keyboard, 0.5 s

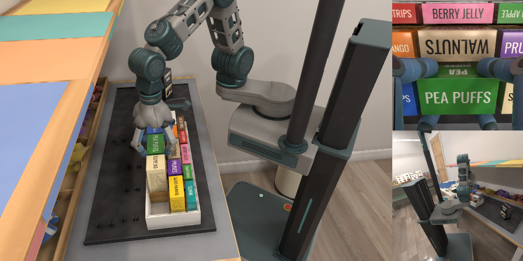R -128 556 639, -2 100 -1, -62 -2 -78, 71, tips 0 -45 157, 46 0 157, 0 45 157, -46 0 157. Base. Camera 704, -1 62 79, 100 1 0

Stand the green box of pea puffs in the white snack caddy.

> r1 z17 thumb 0 -22 4 index 30 -1 6 middle 1 30 7 ring -30 -1 6
